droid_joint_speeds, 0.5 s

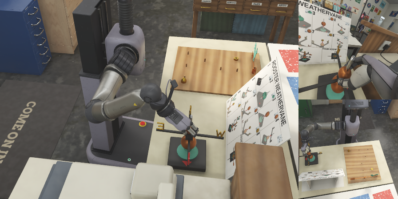R joints 142 101 76 97 -96 -83 43, 422 -470 952, 29 37 -88, 79 -61 0, 33, tips 13 16 104, 20 62 105, 5 62 105, -9 37 47. Torso joints 573. Base. Camera 486 -1252 1799, -19 71 -67, 97 25 -1

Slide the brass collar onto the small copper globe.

[0.00, -0.01, 0.00, -0.01, 0.00, 0.00, 0.00, 0.36, 0.001, -0.020, 0.000, 0.001, 0.021, 0.000, 0.000, 0.020, 0.002, 0.000, -0.002, 0.008, 0.000, 0.000, 0.000, 0.000]
